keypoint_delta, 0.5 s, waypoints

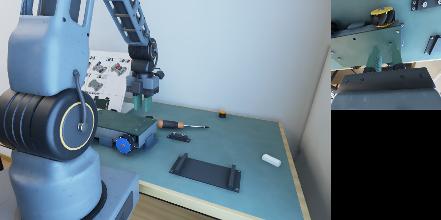R -69 240 662, -1 100 0, 93 1 -38, 24. Base. Camera 362, 1 35 94, 100 -3 0

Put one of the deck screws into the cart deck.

R596515506501499499501499499 B500500500
